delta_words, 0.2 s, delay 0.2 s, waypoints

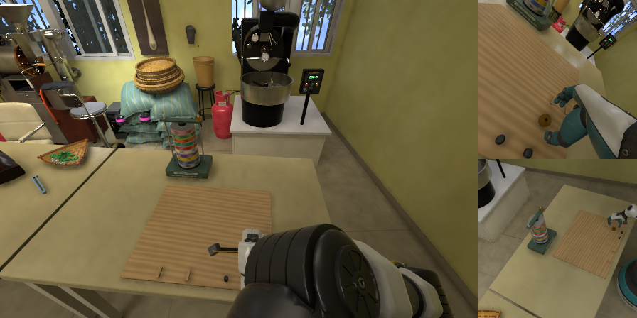R 31 681 340, 0 100 0, 10 0 100, 60, tips 15 10 125, 24 84 125, 6 84 125, -10 41 66, -22 39 59. Base. Head -62 38. Camera 748, 0 62 78, 100 0 0

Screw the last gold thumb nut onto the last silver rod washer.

R right 4 up 1 near 2 tipaway 0 close 1t500500500i500500500m500500500r500500499l500500500 B500500500 E501500
